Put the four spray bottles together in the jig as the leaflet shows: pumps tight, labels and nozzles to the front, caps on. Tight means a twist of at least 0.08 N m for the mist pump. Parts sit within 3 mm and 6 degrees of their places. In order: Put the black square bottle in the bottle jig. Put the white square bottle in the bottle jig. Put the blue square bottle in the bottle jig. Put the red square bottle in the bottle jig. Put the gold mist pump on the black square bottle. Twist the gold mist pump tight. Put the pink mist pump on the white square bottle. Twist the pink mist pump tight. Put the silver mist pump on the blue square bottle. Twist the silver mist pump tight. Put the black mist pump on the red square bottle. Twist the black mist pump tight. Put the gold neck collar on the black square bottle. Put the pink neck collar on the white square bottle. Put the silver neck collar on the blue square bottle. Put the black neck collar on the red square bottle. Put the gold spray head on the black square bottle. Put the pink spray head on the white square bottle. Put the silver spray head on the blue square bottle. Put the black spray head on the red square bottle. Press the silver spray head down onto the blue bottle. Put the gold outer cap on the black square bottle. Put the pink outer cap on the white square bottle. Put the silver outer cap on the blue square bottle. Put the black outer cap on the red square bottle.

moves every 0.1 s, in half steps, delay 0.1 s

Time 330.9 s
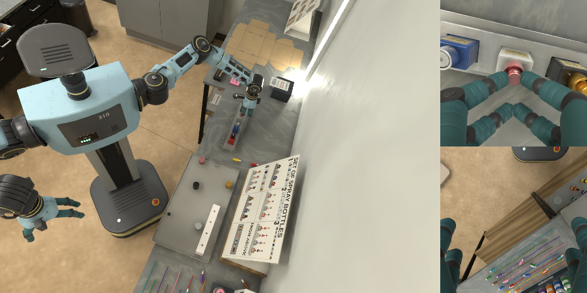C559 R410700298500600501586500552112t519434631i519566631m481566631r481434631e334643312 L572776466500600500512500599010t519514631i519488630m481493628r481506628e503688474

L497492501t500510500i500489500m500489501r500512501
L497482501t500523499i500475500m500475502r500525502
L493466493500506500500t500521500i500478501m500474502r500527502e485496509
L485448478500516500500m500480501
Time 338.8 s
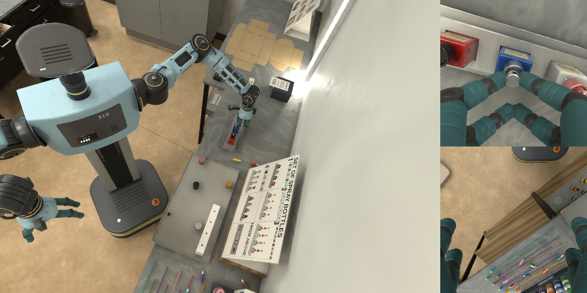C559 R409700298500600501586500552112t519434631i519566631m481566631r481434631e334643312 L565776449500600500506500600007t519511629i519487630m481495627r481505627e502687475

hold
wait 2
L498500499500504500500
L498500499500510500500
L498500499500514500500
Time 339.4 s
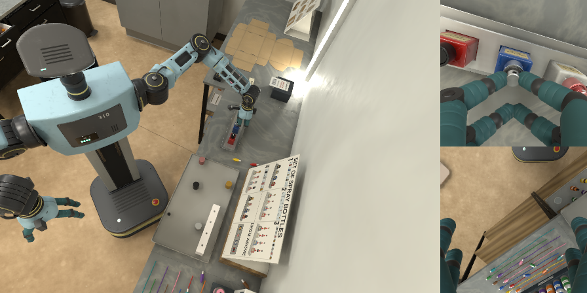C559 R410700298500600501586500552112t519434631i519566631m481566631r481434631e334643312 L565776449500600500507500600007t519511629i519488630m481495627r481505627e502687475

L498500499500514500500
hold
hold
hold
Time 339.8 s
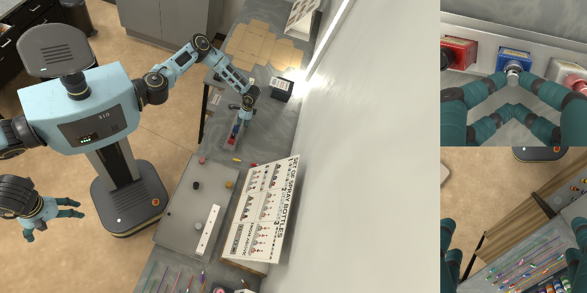C559 R410700298500600501586500552112t519434631i519566631m481566631r481434631e334643312 L565776448499600500514500599007t519511629i519488630m481495627r481505627e502687475

hold
Lt500492497i500515493m500509495r500490495
L499498502t500501500i500501500m500501500r500501500
Lt500502500i500498500m500498500r500502500
L499496502t500504500i500496500m500496500r500504500
L497488501t500511500i500490500m500487501r500512501
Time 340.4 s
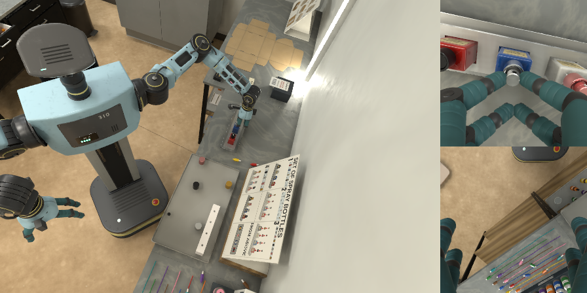C559 R410700298500600501586500552112t519434631i519566631m481566631r481434631e334643312 L565775448499600500514500599011t519513630i519486630m481494628r481508628e502687475

L497474498498504499500t500524501i500475500m500474503r500526503
L489460481498514499500i500478500m500474503r500526503
L479452460500530500500t500514501i500486500m500480502r500519502e485492509
L463456425500554500500r500510500e492494504
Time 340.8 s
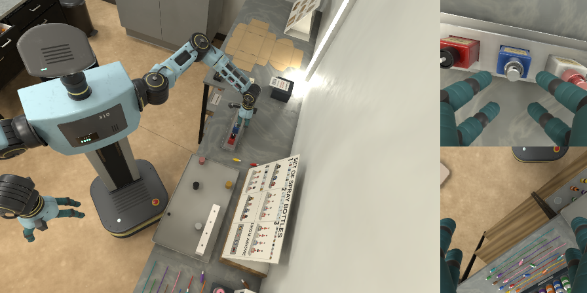C559 R410700298500600501586500552112t519434631i519566631m481566631r481434631e334643312 L565772448500600500517500599050t519533631i519467631m481473630r481528630e501686476

L448468394500576500500r500505500e505492496
L435484373500592500500m500497500r500503500e515494491
L426494365500600500500e529498481
L421502362500604500500e538502475
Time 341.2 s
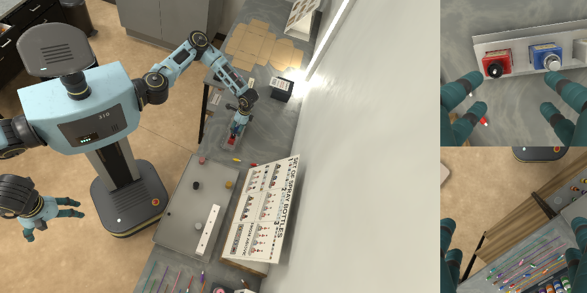C559 R410700298500600501586500552112t519434631i519566631m481566631r481434631e334643312 L558767432500600500552500585060t519538631i519462631m481463631r481538631e501684476

L415508363499606502500e549504465
L412514365499606502500e559508458
L411516367499606502500e565512445
L409518368499606502500
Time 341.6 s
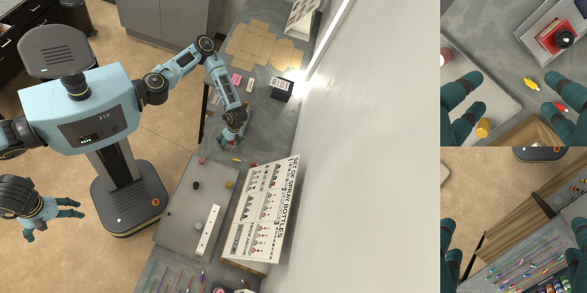C559 R410700298500600501586500552112t519434631i519566631m481566631r481434631e334643312 L545768409501600501592499540060t519538631i519462631m481462631r481538631e508685470

L404520372499606502500
L402520376499606502500
L399522376499606502500
L397524380499606502500
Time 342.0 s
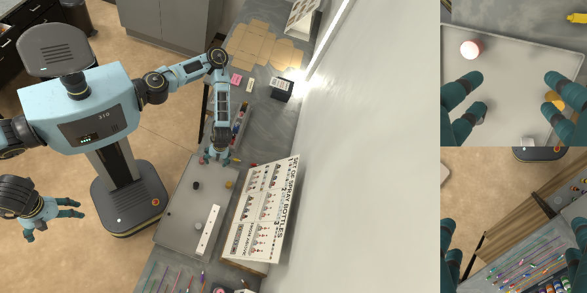C559 R410700298500600500586500552112t519434631i519566631m481566631r481434631e334643312 L530771387500600501598500479060t519538631i519462631m481462631r481538631e521687457

L393526382499604502500
L391528385497604501500
L390528387497604501500e531534348
L388530390497602501500e515532340
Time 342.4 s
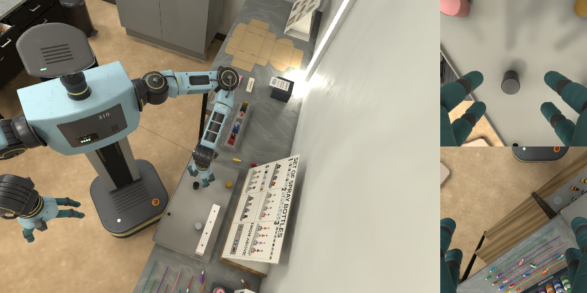C559 R410700298500600500586500552112t519434631i519566631m481566631r481434631e334643312 L513776367500600501567501426060t519538631i519462631m481462631r481538631e532693435

L387532392499602502500e498532336
L385534395499602502500e481532339
L386536401499598502500e465530345
L397536416497586501500
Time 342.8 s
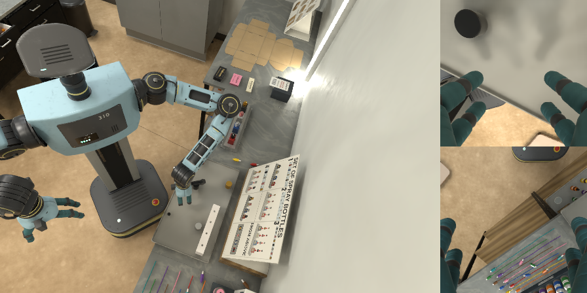C559 R410700298500600500586500552112t519434631i519566631m481566631r481434631e334643312 L494781348500600501513501401060t519538631i519462631m481462631r481538631e533699407

L414534431497570501500
L443532455497548501500
L470530476497526501500
L489522491
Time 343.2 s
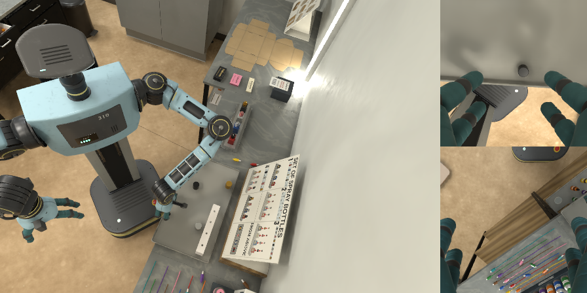C559 R409700298500600501586500552112t519434631i519566631m481566631r481434631e334643312 L479787335500600501469501405060t519538631i519462631m481462631r481538631e526703387

hold
hold
hold
hold
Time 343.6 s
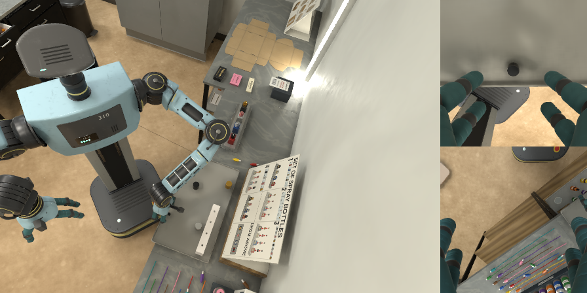C559 R409700298500600501586500552112t519434631i519566631m481566631r481434631e334643312 L477790334500600500465500406060t519538631i519462631m481462631r481538631e525705385

hold
L501500503
L502500504
hold
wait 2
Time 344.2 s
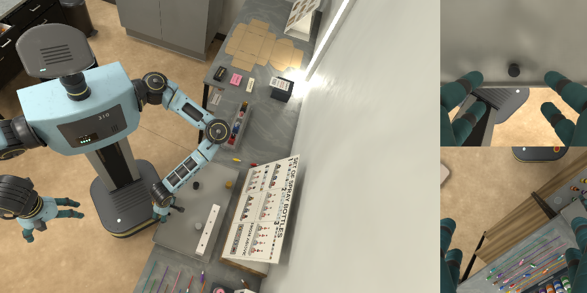C559 R409700298500600501586500552112t519434631i519566631m481566631r481434631e334643312 L478790334500600500465500406060t519538631i519462631m481462631r481538631e525705386

L502510501t500494500i500506500m500506500r500494500
L502522501t500488500i500512500m500512500r500488500
L501528503t500488500i500512500m500512500r500488500
L499524502t500488500i500512500m500512500r500488500
L499516502t500487500i500512500m500512500r500488500
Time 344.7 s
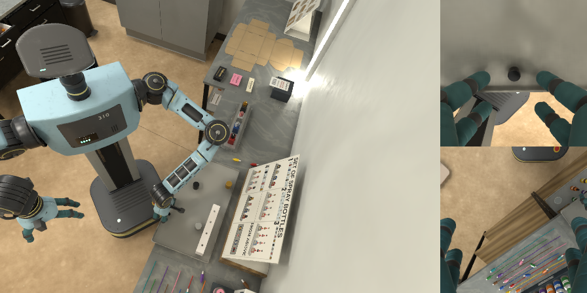C559 R409700298500600501586500552112t519434631i519566631m481566631r481434631e334643312 L478793334500600500465500406041t519528631i519471631m481470631r481529631e524706386

Lt500487500i500512500m500512500r500488500
Li500512500m500512500r500488500
Lt500494500i500505500m500505500r500495500
Lt500496500i500505500m500506500r500495500
